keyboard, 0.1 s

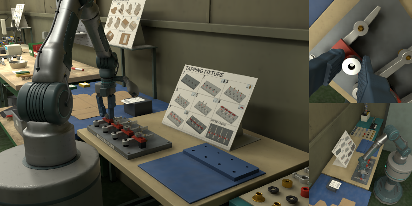R -210 493 1505, 0 100 0, 90 0 -44, 26. Base. Camera 560, -1 28 96, 100 3 0

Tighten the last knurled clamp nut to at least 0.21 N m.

> a2 f1 s2 e12 x26
